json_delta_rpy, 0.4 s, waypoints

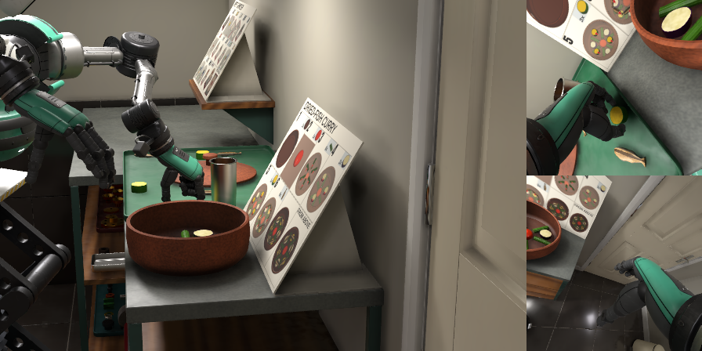R 340 -400 247, 1 0 -100, 100 0 1, 96, tips 15 -12 123, 21 106 124, 4 106 125, -13 107 122, -28 104 102. L 400 162 26, -14 20 -97, -99 -8 12, 27, tips 15 -18 125, 15 -76 125, 6 -43 74, -10 -40 66, -21 -39 60. Base. Camera 736 -1566 582, -9 96 -27, 100 9 0

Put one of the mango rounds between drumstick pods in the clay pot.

{"right": {"position": {"x": 0.1, "y": 0.1, "z": 0.2}, "thumb": {"thumb_x": 0.0, "thumb_y": 0.1, "thumb_z": 0.0}, "index": {"index_x": 0.0, "index_y": -0.1, "index_z": 0.0}, "ring": {"ring_x": 0.0, "ring_y": -0.1, "ring_z": 0.0}}, "left": {"position": {"x": -0.2, "y": -0.1, "z": -2.3}, "rotation": {"roll": -0.1, "pitch": -0.1, "yaw": 0.0}, "grip": 0.20, "thumb": {"thumb_x": 0.1, "thumb_y": -4.1, "thumb_z": 0.1}, "index": {"index_x": 0.1, "index_y": 4.4, "index_z": 0.1}, "middle": {"middle_x": -0.2, "middle_y": -0.5, "middle_z": 0.5}, "ring": {"ring_x": 0.0, "ring_y": 0.0, "ring_z": 0.1}, "little": {"little_x": 0.2, "little_y": -0.1, "little_z": 0.0}}}
